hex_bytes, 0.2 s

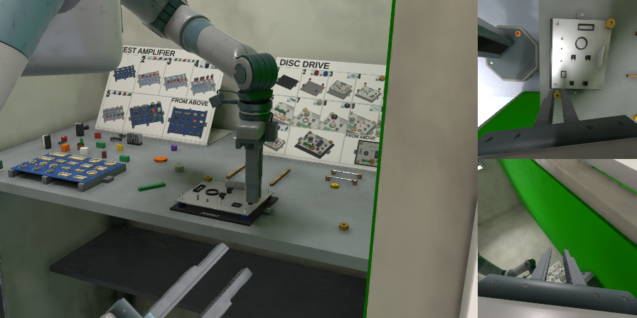R -9 343 619, 64 -46 61, 69 69 -21, 30. L 36 448 1116, 0 100 0, 26 0 97, 18. Base. Camera 512, 0 31 95, 100 -1 0

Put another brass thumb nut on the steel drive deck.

7FF803804800800800C397FB802807800800800FFF800800800
